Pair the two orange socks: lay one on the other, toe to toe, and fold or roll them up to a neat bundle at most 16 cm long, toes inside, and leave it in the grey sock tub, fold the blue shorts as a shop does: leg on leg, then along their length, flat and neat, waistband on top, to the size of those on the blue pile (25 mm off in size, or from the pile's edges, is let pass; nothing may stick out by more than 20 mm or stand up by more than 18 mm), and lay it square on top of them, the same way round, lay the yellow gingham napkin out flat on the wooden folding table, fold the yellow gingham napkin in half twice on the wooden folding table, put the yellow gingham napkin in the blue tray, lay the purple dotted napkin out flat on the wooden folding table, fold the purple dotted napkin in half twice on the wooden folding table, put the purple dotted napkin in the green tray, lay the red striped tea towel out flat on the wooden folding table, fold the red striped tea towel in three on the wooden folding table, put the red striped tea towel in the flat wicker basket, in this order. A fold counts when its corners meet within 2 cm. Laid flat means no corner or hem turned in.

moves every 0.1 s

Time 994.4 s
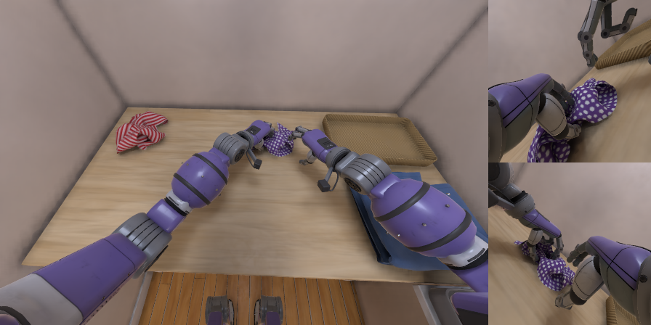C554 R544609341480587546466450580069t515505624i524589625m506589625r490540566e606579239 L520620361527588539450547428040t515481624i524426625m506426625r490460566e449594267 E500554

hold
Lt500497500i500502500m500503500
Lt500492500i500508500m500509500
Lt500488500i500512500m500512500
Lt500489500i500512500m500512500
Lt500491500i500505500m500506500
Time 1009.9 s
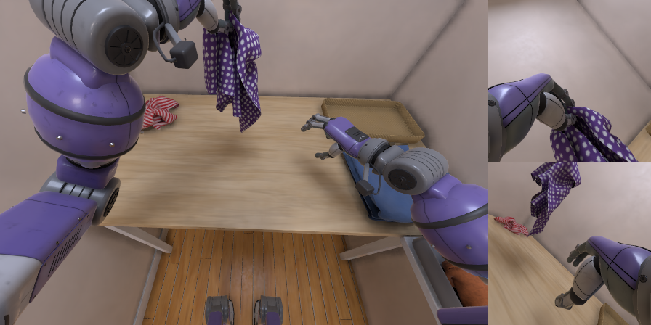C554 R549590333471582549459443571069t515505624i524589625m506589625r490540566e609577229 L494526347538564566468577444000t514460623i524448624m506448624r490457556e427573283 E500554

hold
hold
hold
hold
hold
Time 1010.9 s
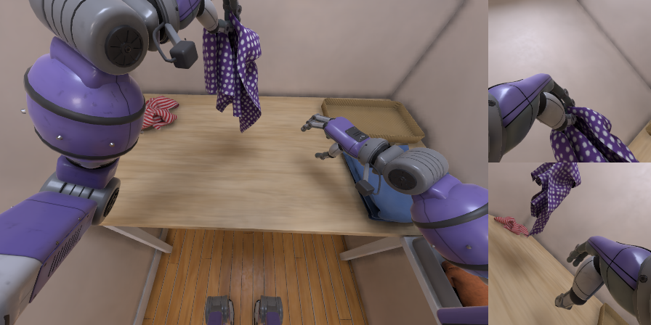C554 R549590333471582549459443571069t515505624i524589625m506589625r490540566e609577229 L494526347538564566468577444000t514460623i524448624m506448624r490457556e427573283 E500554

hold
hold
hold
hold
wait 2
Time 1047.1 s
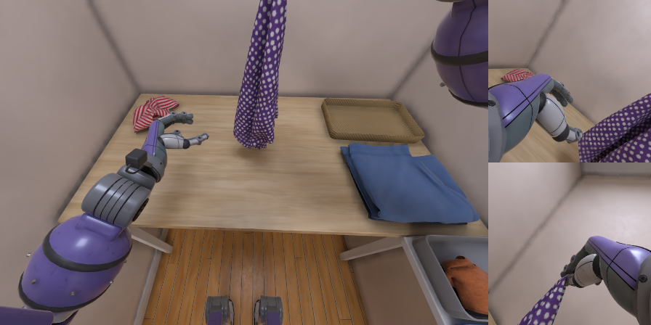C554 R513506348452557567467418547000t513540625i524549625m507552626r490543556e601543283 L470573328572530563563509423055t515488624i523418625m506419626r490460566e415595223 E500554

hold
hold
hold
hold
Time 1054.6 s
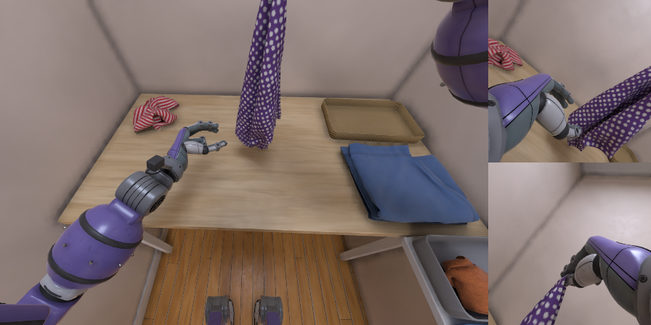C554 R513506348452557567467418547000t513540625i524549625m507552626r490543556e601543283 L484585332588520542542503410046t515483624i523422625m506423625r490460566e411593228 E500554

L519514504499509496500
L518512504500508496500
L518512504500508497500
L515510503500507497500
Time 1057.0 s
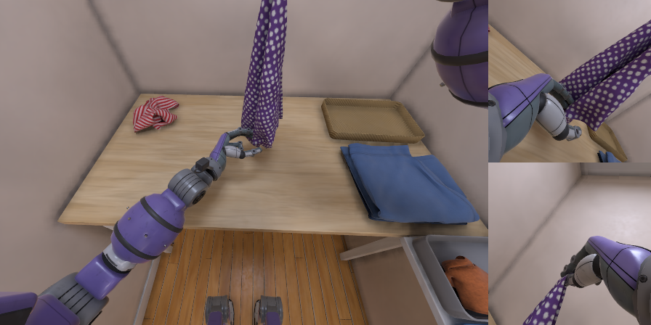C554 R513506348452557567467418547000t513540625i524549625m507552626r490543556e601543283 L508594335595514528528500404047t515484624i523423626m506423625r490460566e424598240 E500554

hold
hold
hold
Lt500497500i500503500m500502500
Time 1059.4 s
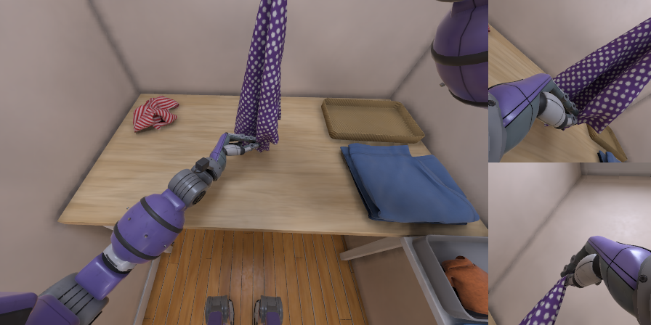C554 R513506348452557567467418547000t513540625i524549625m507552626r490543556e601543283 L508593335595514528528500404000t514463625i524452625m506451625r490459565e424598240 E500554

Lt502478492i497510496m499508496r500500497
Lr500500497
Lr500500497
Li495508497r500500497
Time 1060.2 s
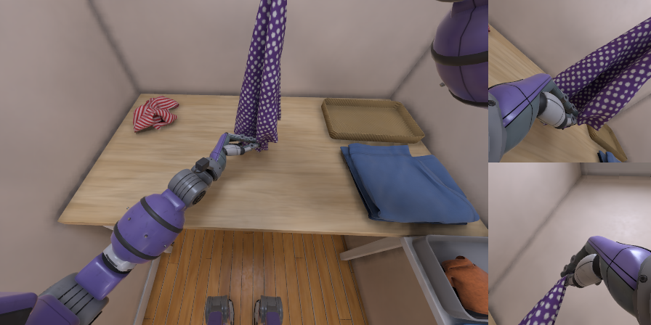C554 R513506348452557567467418547000t513540625i524549625m507552626r490543556e601543283 L508593335595514528528500404000t513463625i523453625m506452625r490459558e424598240 E500554

Lr500499498
hold
Lr500499499
L499499500
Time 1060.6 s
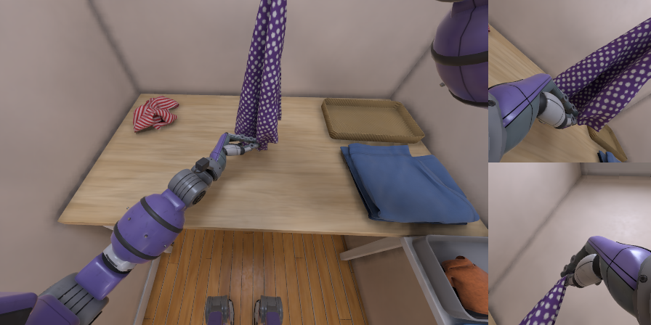C554 R513506348452557567467418547000t513540625i524549625m507552626r490543556e601543283 L508593335595514528528500404000t513463625i523453624m506452625r490457556e424598240 E500554

R502500500500501500500 L496497501501500503500e494497504
R505500501500502500500 L493494503503499506500e492496504
R508500501500502500500 L489491504505498510500e492496503
R510500500500503500500 L486488504507497512500e490495503
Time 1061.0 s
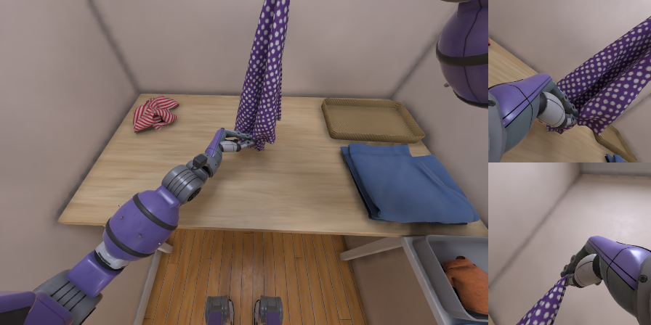C554 R516506349454557568468418548000t513540625i524549625m507552626r490543556e602543282 L504591336592523531530509405000t513463625i523453624m506452625r490457556e421597241 E500554

R510501500500503500500 L485487504508496513500e489494504
R510501501500503500500 L486488504507497513500e490494504
R510500501500503500500 L486488505507497513500e491494505
R511500501500503500500 L485488505507497514500
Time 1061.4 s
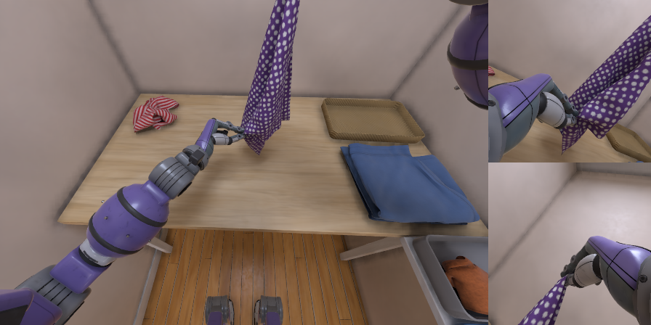C554 R520506349457557570471418549000t513540625i524549625m507552626r490543556e604543280 L497586338585537538531525408000t513463625i523453624m506452625r490457556e416594242 E500554

R510501501500503500500 L485488505507496514500
R510501501500503500500 L486488505507496513500
R511501501500503500500 L486487505507497513500
R512502501500503499500 L487485505507497514500
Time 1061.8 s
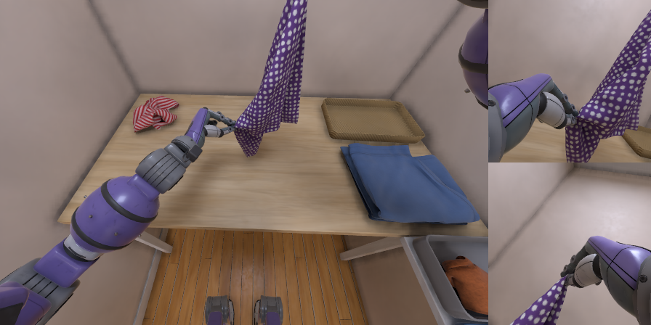C554 R525506349460557572473418550000t513540625i524549625m507552626r490543556e606543277 L490581341574549547529541413000t512463625i523453624m506452625r490457556e412591245 E500554

R512503501500503499500 L488484505507497514500
R513504501500503500500 L489482505507497513500
R514504502500504500500e508499490 L489479506507497513500
R514505502500504500500 L490478506507496513500
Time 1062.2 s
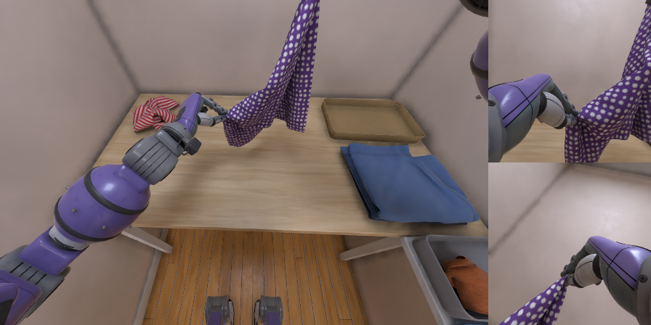C554 R531508350465557574475418551000t513540625i524549625m507552626r490543556e609544274 L485573344561557556523554419000t512463625i523454624m506452625r490457556e408587250 E500554

R514505502500504500500 L490478506508496514500e492487515
R515505502500504500500 L491478505508497514500
R515505503500504500500 L490477506507497513500
R514506503500504500500 L490477506507497513500
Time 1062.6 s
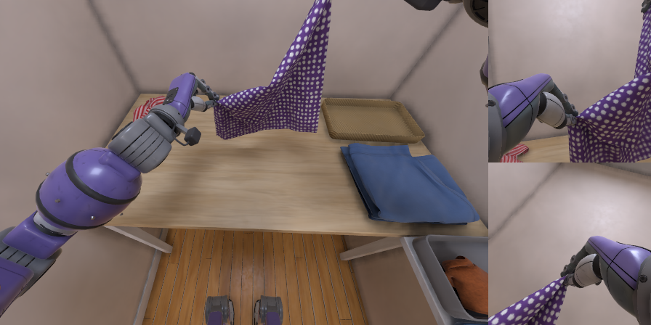C554 R537510351469557576478418553000t513540625i524549625m507552626r490543556e612544270 L480563346546561565515567427000t512463625i523454624m506452625r490457556e405581256 E500554

R514507503500504500500 L490477505506497513500
R513507502500504500500 L491475505506497512500
R513509501500504500500 L491473506506497511500
R512512501500504500500 L491471506506497510500
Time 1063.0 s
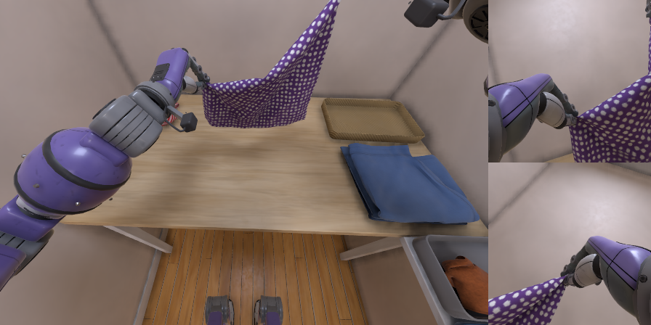C554 R543514352473557578481418554000t513540625i524549625m507552626r490543556e614545266 L476552349532562572505575434000t512463625i523454624m506451625r490457556e403575262 E500554

R510513501500504500500 L492470505505498508500e494480516
R510514501500504500500 L493469504504498508500
R510515501500504500500 L492468504504498508500
R510514501500504500500 L493468504504499508500
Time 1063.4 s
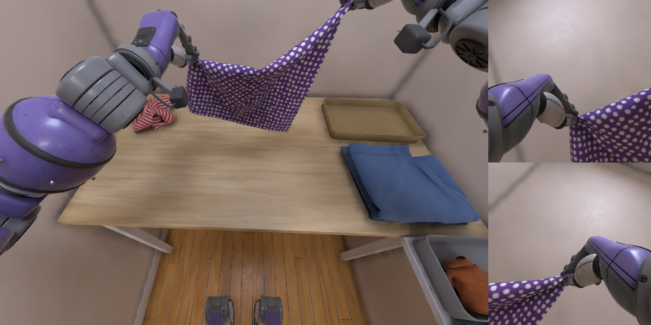C554 R548520353478557579485418555000t513540625i524549625m507552626r490543556e616548262 L472539351522560577498579439000t512463625i523454624m506451625r490457556e401567269 E500554

R510514501500505500500 L492468505504498508500
R509513501500504500500 L492470505504498507500
R507511501500503500500e502501494 L493475504503499505500
R505507501500503500500 L495482502502499504500
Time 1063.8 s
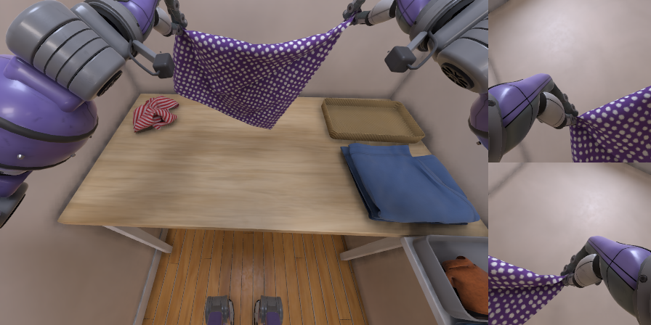C554 R552525353482557580488418556000t513540625i524549625m507552626r490543556e617550258 L469527353515558580491581443000t512463625i523454624m506451625r490457556e400559274 E500554

R502504501
L499498501
L500500500501500500500
hold
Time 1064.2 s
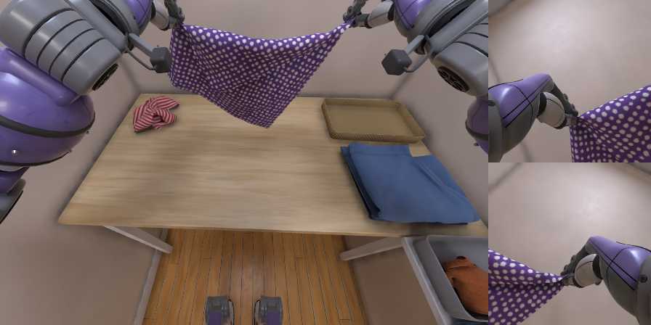C554 R552526353483557580488418556000t513540625i524549625m507552626r490543556e617550258 L468525353514557581490582444000t512463625i523454624m506451625r490457556e400558274 E500554

hold
hold
hold
hold
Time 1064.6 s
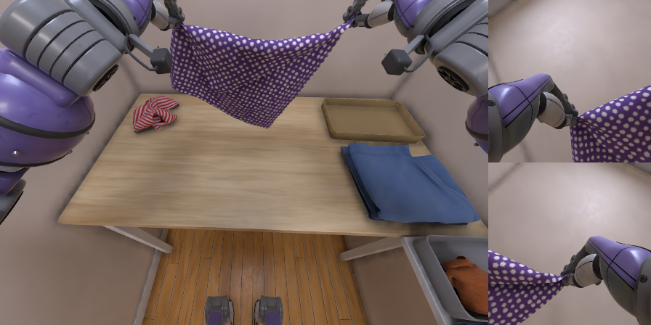C554 R552526353483557580488418556000t513540625i524549625m507552626r490543556e617550258 L468525353514557581490582444000t512463625i523454624m506451625r490457556e400558274 E500554

hold
hold
hold
hold
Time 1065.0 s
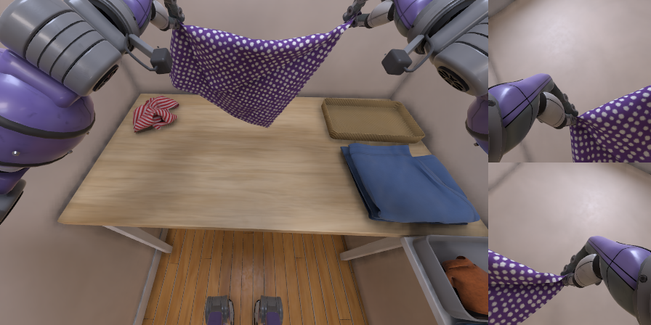C554 R552526353483557580488418556000t513540625i524549625m507552626r490543556e617550258 L468525353514557581490582444000t512463625i523454624m506451625r490457556e400558274 E500554

hold
hold
hold
hold
hold
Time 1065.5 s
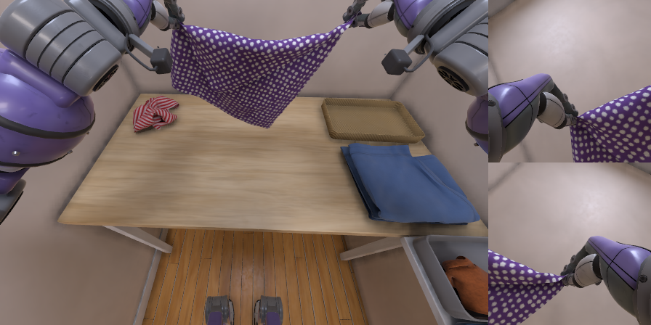C554 R552526353483557580488418556000t513540625i524549625m507552626r490543556e617550258 L468525353514557581490582444000t512463625i523454624m506451625r490457556e400558274 E500554

hold
hold
hold
R498498499501500496500 L501505502500501500500
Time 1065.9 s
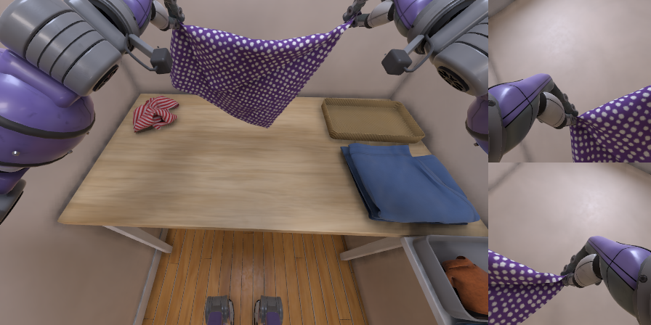C554 R552526353483557580488418556000t513540625i524549625m507552626r490543556e617550258 L468525353514557581490582444000t512463625i523454624m506451625r490457556e400558274 E500554

R496495498501500493500 L503511505500502500500
R493491498502500489500 L504517507500504500500e498505494
R491489498504501486500 L506522509500505500500e498506492
R490488497504501485500 L505524510500505500500
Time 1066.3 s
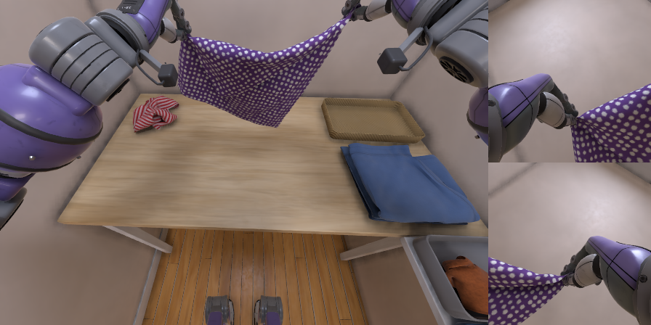C554 R550522353492556583476419553000t513540625i524549625m507552626r490543556e616548262 L470532356518557580487582444000t512463625i523454624m506451625r490457556e399560272 E500554

R490488497504501485500 L506524509500505500500
R490489497504501485500 L507525509500505500500
R491489497504501485500 L507524510500505500500
R491489497503500485500 L507523510500505500500
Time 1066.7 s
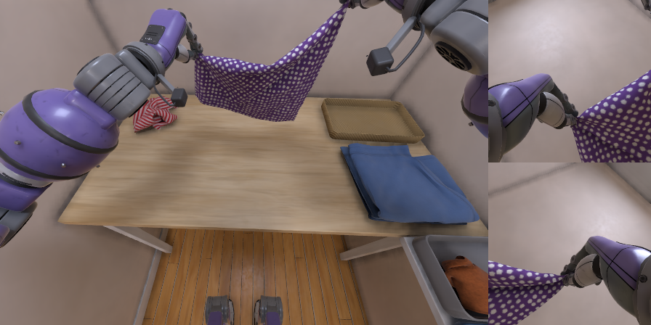C554 R546517352506551586459423548000t513540625i524549625m507552626r490543556e614545267 L473543360524557578483582445000t512463625i523454624m506451625r490457556e400565269 E500554

R490490497503500485500 L508523509500505500500
R489491496504501485500 L511524508500505500500
R489493496504501485500 L514524508500505500500
R489494495504501485500 L516524508500505500500
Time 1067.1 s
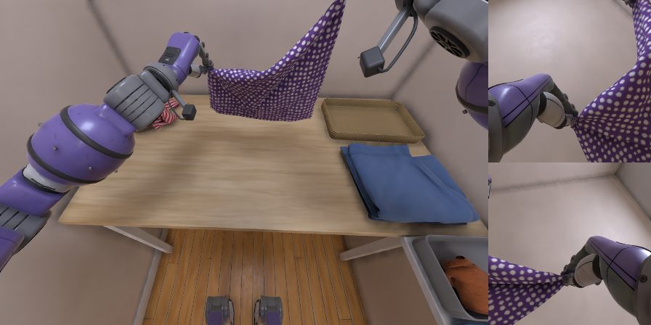C554 R542513350517544588443432545000t513540625i524549625m507552626r490543556e611542272 L478553364529558576479582446000t512463625i523454624m506451625r490457556e403570269 E500554

R489495496504501485500 L517524508500506499500
R489495496504501485500 L517524508500506499500
R488495495504500485500 L517525509500506500500
R488496495503500485500 L518523508500506500500
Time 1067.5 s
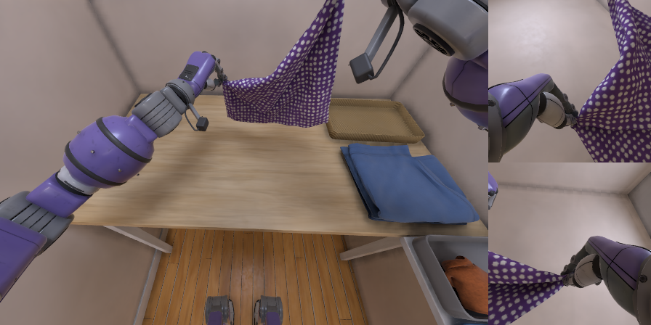C554 R537511348527533590429443542000t513540625i524549625m507552626r490543556e608540277 L486564367536557574475582448000t512463625i523454624m506451625r490457556e409575269 E500554

R489496496503501485500e493490510 L519522507500505500500
R489497497504501486500e493491510 L520520506500505500500
R489499497504501487500e493493509 L523518505500506500500
R489500497503500487500 L525516505500506500500
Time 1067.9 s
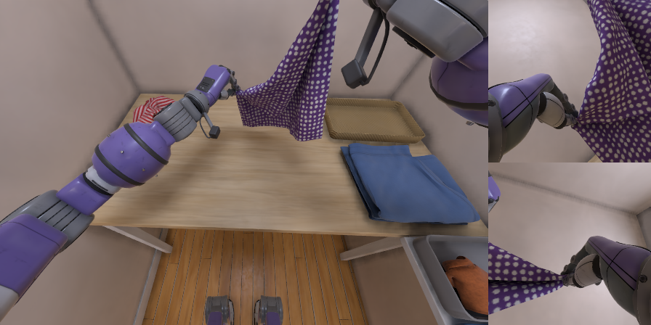C554 R533509347534522591419457540000t513540625i524549625m507552626r490543556e604536281 L495573370542558570471582451000t512463625i523454624m506451625r490457556e415578272 E500554

R490499497503500487500 L526513505500506500500
R491502497503501487500 L527515504500505500500
R491501497503501487500 L527514504500505500500
R491500498503501488500 L526514503500506500500
